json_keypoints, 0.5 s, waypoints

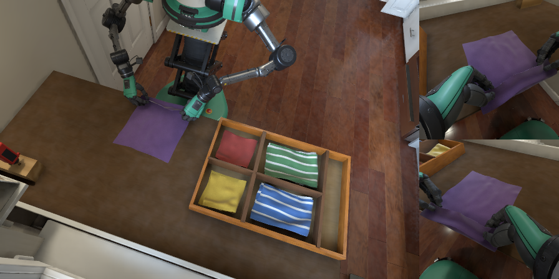R 461 -91 763, -22 49 -84, 97 12 -19, 5, tips 16 37 124, 20 56 126, 4 58 126, -14 59 123, -30 61 111. L 460 97 762, -22 -49 -84, -98 11 19, 4, tips 15 -38 124, 20 -56 127, 4 -58 126, -14 -60 123, -30 -61 111. Base. Camera 1098 355 1764, -47 -8 -88, -30 95 7
{"right": {"points": [488.1, -150.1, 864.1, 449.2, -92.9, 765.2, 473.3, -90.0, 760.6], "thumb": [15.9, 37.2, 123.7], "index": [20.2, 56.0, 125.9], "middle": [4.0, 57.8, 126.3], "ring": [-13.7, 59.2, 123.1], "little": [-30.1, 61.4, 110.9]}, "left": {"points": [486.5, 155.4, 863.0, 448.3, 98.2, 764.0, 471.6, 95.5, 759.4], "thumb": [15.2, -38.3, 124.0], "index": [20.2, -56.4, 126.6], "middle": [3.5, -58.0, 126.1], "ring": [-13.8, -59.5, 123.0], "little": [-29.8, -61.5, 111.1]}, "base": [0.0, 0.0, 0.000]}

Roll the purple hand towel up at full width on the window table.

{"right": {"points": [482.1, -149.8, 869.0, 428.4, -95.4, 770.6, 494.3, -87.4, 761.8], "thumb": [14.9, 15.5, 124.2], "index": [21.2, 78.1, 125.0], "middle": [4.0, 77.7, 125.7], "ring": [-12.6, 78.1, 121.6], "little": [-27.9, 80.3, 109.5]}, "left": {"points": [480.7, 154.1, 868.3, 427.0, 99.3, 770.3, 492.0, 92.0, 761.1], "thumb": [15.2, -15.8, 124.5], "index": [21.2, -78.0, 125.1], "middle": [4.4, -76.5, 125.5], "ring": [-12.9, -78.3, 121.4], "little": [-27.9, -79.8, 108.7]}, "base": [-0.2, 0.0, 0.000]}
